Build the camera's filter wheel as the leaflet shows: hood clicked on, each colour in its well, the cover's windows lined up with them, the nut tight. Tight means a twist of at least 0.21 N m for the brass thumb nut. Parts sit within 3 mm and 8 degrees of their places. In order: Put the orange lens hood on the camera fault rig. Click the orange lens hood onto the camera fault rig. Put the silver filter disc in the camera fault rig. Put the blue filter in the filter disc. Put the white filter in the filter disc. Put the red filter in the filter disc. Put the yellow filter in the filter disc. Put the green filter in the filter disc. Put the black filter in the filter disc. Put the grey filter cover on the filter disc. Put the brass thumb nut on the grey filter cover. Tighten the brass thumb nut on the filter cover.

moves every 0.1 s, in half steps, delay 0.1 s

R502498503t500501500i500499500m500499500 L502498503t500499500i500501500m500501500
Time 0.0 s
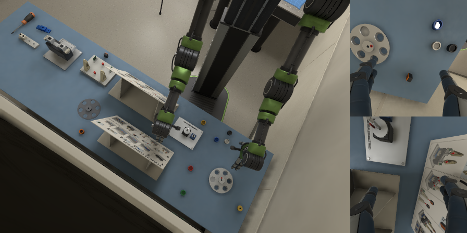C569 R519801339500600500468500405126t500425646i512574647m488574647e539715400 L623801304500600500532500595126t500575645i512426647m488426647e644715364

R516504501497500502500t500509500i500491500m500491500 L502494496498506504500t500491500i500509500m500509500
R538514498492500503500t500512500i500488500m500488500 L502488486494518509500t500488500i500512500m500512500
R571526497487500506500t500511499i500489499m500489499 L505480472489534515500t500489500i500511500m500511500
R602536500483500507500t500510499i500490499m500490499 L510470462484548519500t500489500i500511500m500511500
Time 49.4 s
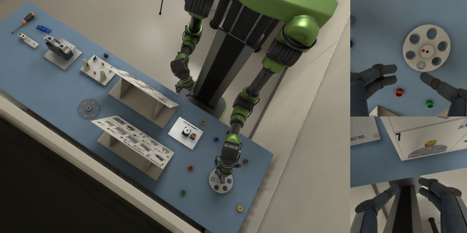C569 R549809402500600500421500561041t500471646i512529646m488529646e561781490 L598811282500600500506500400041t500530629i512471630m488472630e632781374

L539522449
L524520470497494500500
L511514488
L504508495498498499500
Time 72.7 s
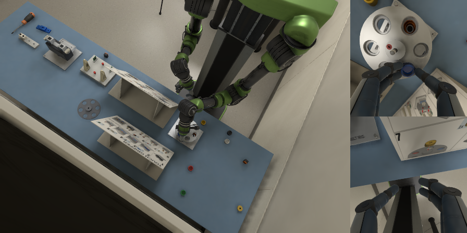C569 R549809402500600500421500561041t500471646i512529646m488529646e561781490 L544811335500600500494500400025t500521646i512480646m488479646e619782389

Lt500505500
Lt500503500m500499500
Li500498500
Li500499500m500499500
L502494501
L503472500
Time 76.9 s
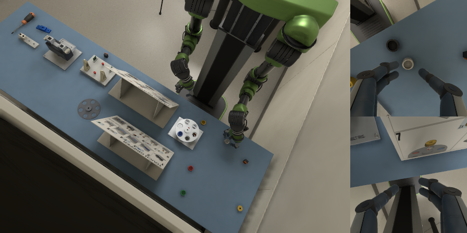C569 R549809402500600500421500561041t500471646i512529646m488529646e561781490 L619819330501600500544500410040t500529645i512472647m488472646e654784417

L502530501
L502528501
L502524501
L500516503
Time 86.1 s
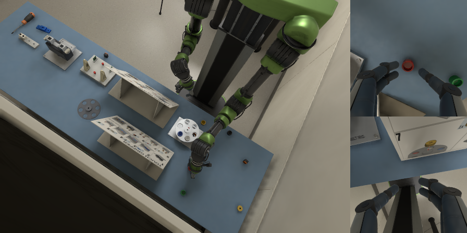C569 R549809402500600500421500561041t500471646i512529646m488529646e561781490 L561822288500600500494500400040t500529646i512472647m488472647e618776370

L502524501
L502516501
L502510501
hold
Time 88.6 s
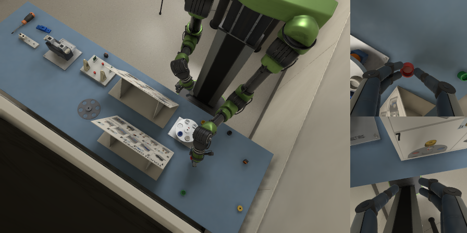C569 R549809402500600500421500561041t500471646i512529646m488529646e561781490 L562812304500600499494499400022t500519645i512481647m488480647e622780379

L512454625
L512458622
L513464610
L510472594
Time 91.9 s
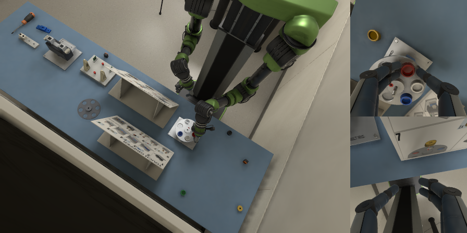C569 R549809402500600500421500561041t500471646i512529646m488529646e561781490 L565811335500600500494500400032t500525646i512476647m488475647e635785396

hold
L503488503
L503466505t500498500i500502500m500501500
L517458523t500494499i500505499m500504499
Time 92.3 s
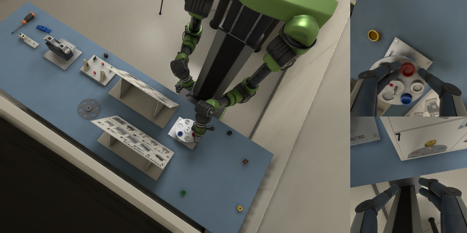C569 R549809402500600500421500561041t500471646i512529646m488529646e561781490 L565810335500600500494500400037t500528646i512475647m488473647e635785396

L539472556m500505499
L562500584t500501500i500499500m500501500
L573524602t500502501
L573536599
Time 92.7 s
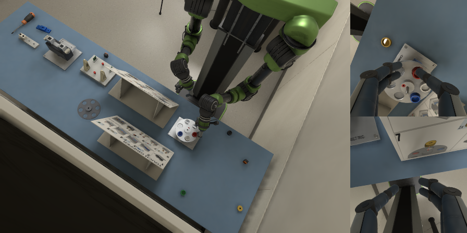C569 R549809402500600500421500561041t500471646i512529646m488529646e561781490 L571807344500600500494500400031t500524645i512478646m488476646e640786399

L565540586t500501500
L550538565
L532534542
L516526522
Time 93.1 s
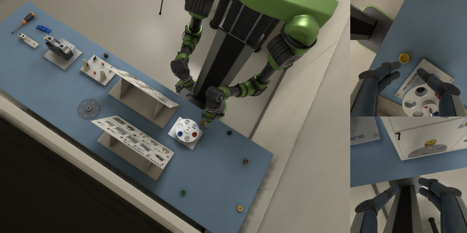C569 R549809402500600500421500561041t500471646i512529646m488529646e561781490 L581813357500600500494500400033t500526645i512476646m488475646e656785407

L506516511
hold
hold
hold
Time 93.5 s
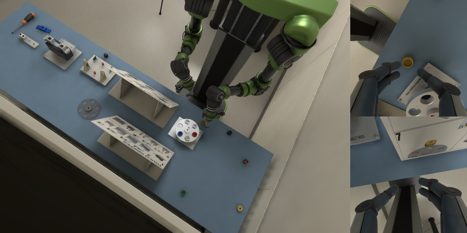C569 R549809402500600500421500561041t500471646i512529646m488529646e561781490 L583816359500600500494500400033t500526645i512476646m488475646e660784408

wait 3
L502514501t500504500i500496500m500496500
L503528500
L504534501t500503500
L502530501
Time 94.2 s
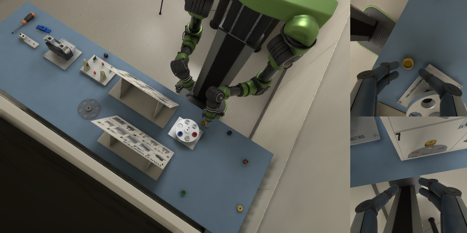C569 R549809402500600500421500561041t500471646i512529646m488529646e561781490 L583819359500600500493500400040t500529645i512473647m488472646e661784408

L502530501
L502530501
L502530501
L500524500
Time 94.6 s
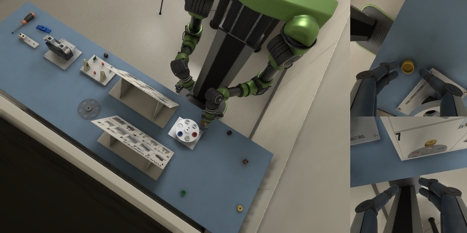C569 R549809402500600500421500561041t500471646i512529646m488529646e561781490 L583824359500600500494500400041t500530645i512472647m488471646e662784409

L500516500
L502510501
hold
hold
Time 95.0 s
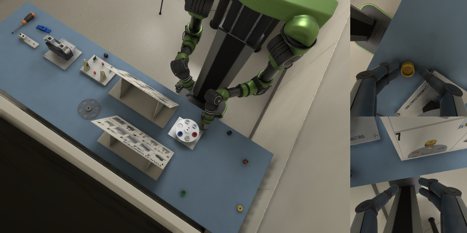C569 R549809402500600500421500561041t500471646i512529646m488529646e561781490 L583826359500600500494500400041t500530645i512472647m488471646e663784409

hold
Lt500496500i500504500m500504500
Lt500495500i500505500m500505500
Lt500495500i500505500
Lt500495500i500505500m500505500
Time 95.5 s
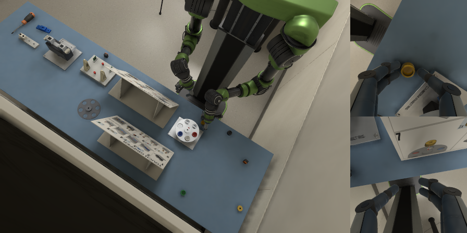C569 R549809402500600500421500561041t500471646i512529646m488529646e561781490 L583827359500600500494500400034t500526645i512475646m488475646e663784409

Lt500495500i500505500m500505500
Lt500495500i500505500m500505500
Lt500495500i500505500m500505500
Lt500501500i500505500m500499500
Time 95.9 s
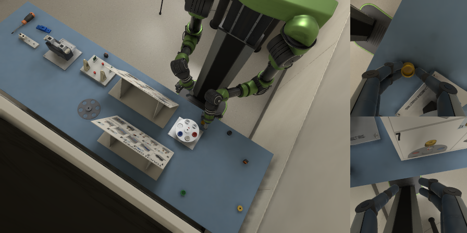C569 R549809402500600500421500561041t500471646i512529646m488529646e561781490 L583827359500600500494500400024t500521645i512480647m488479647e663784409

Lt500498499i500501499m500501499
L500500500t500494498i500503499m500504499
L500496500t500495498i500501499m500503499
L500476500t500496499i500502499
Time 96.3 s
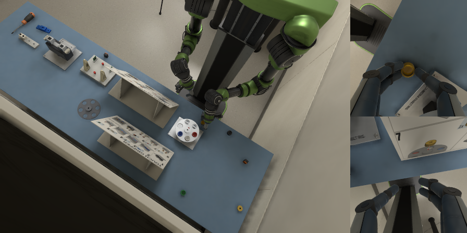C569 R549809402500600500421500561041t500471646i512529646m488529646e561781490 L583827359500600500494500400023t500521645i512481647m488480646e663784409

L497450500499502502500
L484418497499512502500i500503499m500503499
L465400491500524500500
L437398484500534500500
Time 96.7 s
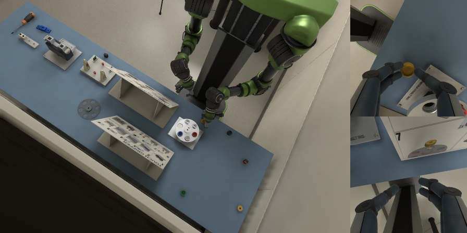C569 R549809402500600500421500561041t500471646i512529646m488529646e561781490 L582820359500600500492500400023t500520645i512481646m488480646e662784409

L413410477501538498500
L395426471500538500500
L382440468500538500500
L377452467500538500500t500496499m500504499
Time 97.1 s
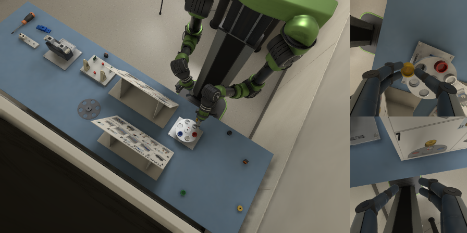C569 R549809402500600500421500561041t500471646i512529646m488529646e561781490 L570805356500600500473500404023t500520645i512481646m488480646e647786403

L379462468500538500500
L395484471500534500500i500504499
L416506477499530502500t500495499
L451522486499520502500
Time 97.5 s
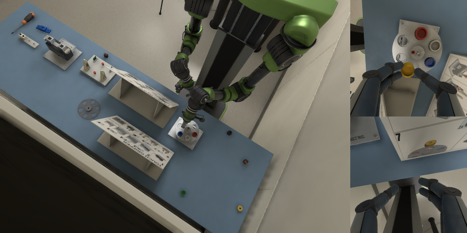C569 R549809402500600500421500561041t500471646i512529646m488529646e561781490 L549799350501600500451501413022t500520645i512481646m488480646e628784395

L478528494500512503500
L496522499
hold
hold
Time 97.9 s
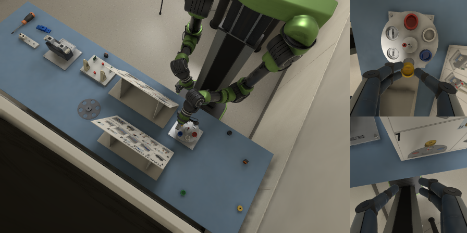C569 R549809402500600500421500561041t500471646i512529646m488529646e561781490 L544803348500600500445500417022t500520645i512481646m488480646e625784394

hold
hold
hold
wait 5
L503510500
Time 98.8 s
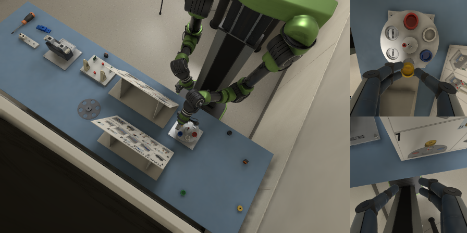C569 R549809402500600500421500561041t500471646i512529646m488529646e561781490 L544803348500600500445500417022t500520645i512481646m488480646e626784394

L503522500
L503532500
L502532501
L502528501
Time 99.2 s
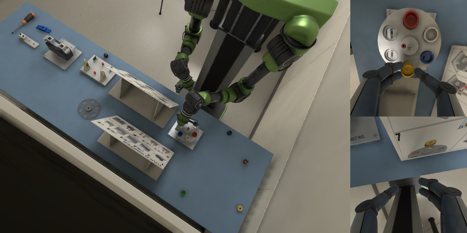C569 R549809402500600500421500561041t500471646i512529646m488529646e561781490 L544806348500600500445500417022t500520645i512481646m488480646e627784394

L502522501
L502514501
hold
L502504501
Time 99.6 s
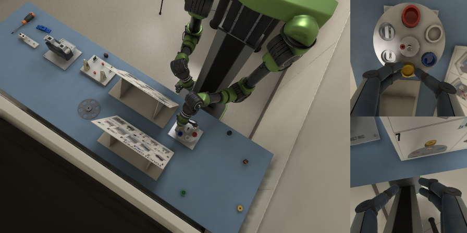C569 R549809402500600500421500561041t500471646i512529646m488529646e561781490 L544810348500600500445500417022t500520645i512481646m488480646e628784395

hold
hold
hold
Lt500496498i500503499m500503499
Lt500499500i500501500m500501500
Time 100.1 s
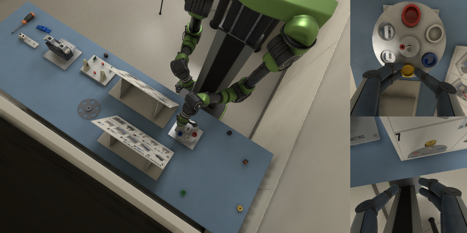C569 R549809402500600500421500561041t500471646i512529646m488529646e561781490 L544811348500600500445500417022t500520645i512481646m488480646e628784395

Lt500501500i500499500m500499500
Lt500502500i500498500m500498500
Lt500503500i500496500m500496500
Lt500504500i500496500m500496500
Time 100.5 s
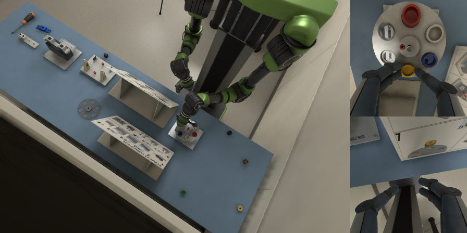C569 R549809402500600500421500561041t500471646i512529646m488529646e561781490 L544811348500600500445500417026t500522645i512480646m488478646e628784395

Li500496500m500498500
Lm500499500
L502494501t500501500
L503476500
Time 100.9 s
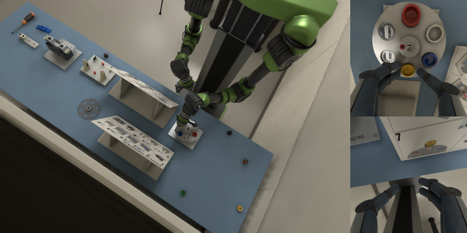C569 R549809402500600500421500561041t500471646i512529646m488529646e561781490 L544811348500600500445500417033t500525646i512476647m488476647e628784395

L502454494
L503440466500498500500
L507442432500494500500
L507462397500492500500
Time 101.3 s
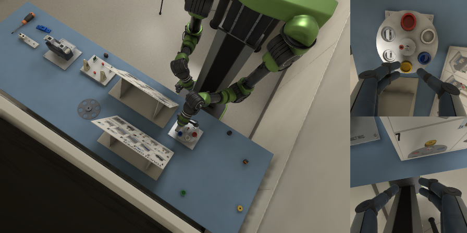C569 R549809402500600500421500561041t500471646i512529646m488529646e561781490 L544804345500600500445500416033t500526646i512475647m488476647e626784394

L511488379500490500500
L510506370498490499500
L510514368498490499500
L510516368497490500500
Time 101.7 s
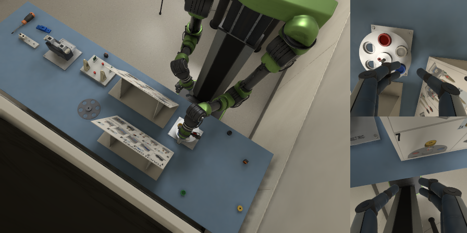C569 R549809402500600500421500561041t500471646i512529646m488529646e561781490 L545802329500600501449501414033t500526646i512475647m488476647e620781386

L510518368499490502500
L511518366499490502500
L511518366499490502500
L511518366497488500500
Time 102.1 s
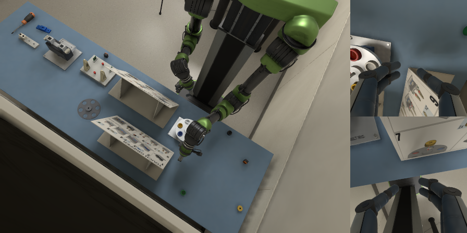C569 R549809402500600500421500561041t500471646i512529646m488529646e561781490 L547805304500600501455501411033t500526646i512475647m488476647e615778376

L510520368497488500500
L510520368497488500500
L510518368499490502500
L508518369499490502500
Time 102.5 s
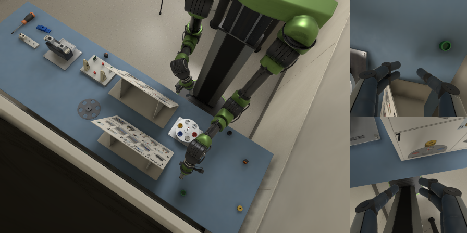C569 R549809402500600500421500561041t500471646i512529646m488529646e561781490 L548809282501600500461501408033t500526646i512475647m488476647e611771364

L509518372499490502500
L508520385497490500500
L508520403
L506520433497494500500
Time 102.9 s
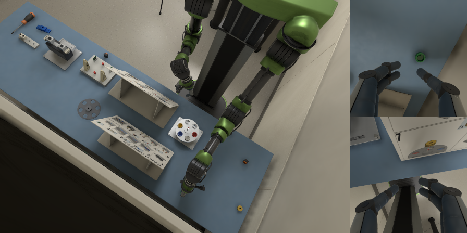C569 R549809402500600500421500561041t500471646i512529646m488529646e561781490 L549812261501600501466501406033t500526646i512475647m488476647e606760349

L503520460
L502514483
L501508496
L500502500499500502500
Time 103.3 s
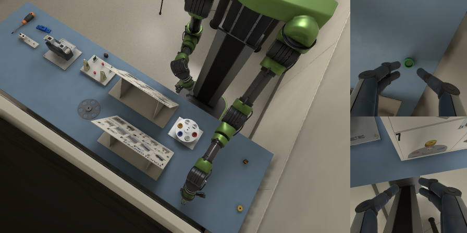C569 R549809402500600500421500561041t500471646i512529646m488529646e561781490 L550815254501600500468501405033t500526646i512475647m488476647e604752342

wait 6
L500498503
hold
hold
L499512502t500504500i500496500m500496500
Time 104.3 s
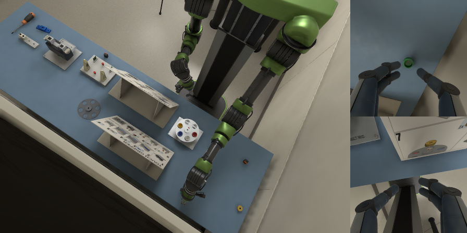C569 R549809402500600500421500561041t500471646i512529646m488529646e561781490 L550816254500600500468500405033t500526646i512475647m488476647e604752342

L497526503
L497532503
L499530502
L502530501
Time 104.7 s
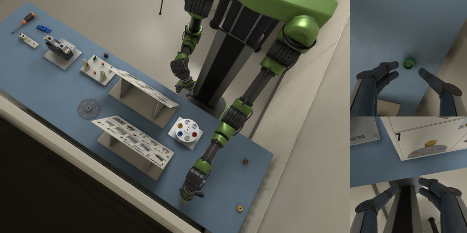C569 R549809402500600500421500561041t500471646i512529646m488529646e561781490 L549819254500600500468500405040t500529646i512472647m488472647e603752342

L503530503
L503528503
L502522501
L502514501
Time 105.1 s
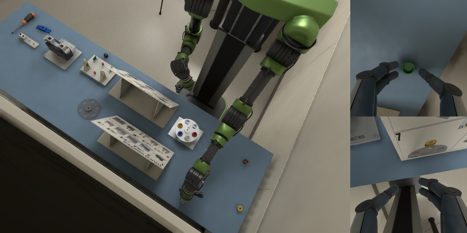C569 R549809402500600500421500561041t500471646i512529646m488529646e561781490 L549824254500600500468500405041t500529646i512471647m488472647e603750341

L500508503
hold
hold
hold
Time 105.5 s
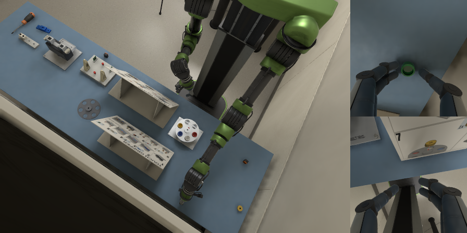C569 R549809402500600500421500561041t500471646i512529646m488529646e561781490 L549826254500600500468500405041t500529646i512471647m488472647e602749340

L502498501
hold
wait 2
Lt500495500i500505500m500505500
hold
